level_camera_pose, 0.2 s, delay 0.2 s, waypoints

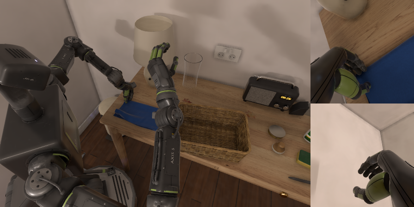R 39 350 542, 50 -17 85, -78 -51 36, 30, tips 15 24 124, 21 69 126, 4 70 125, -12 70 122, -27 72 109. L -189 832 805, -10 97 -23, -39 -25 -88, 24, tips 15 -27 124, 21 -66 125, 4 -67 125, -13 -67 121, -27 -69 109. Camera 863, -2 73 68, 100 3 0
R510587386550483585422449536030t500500500i500500500m500500500r500500500l500500500 L453708451490597477461475412024t500500500i500500500m500500500r500500500l500500500

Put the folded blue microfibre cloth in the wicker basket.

R521595388555525580457427553030 L453708451490597476461474412023
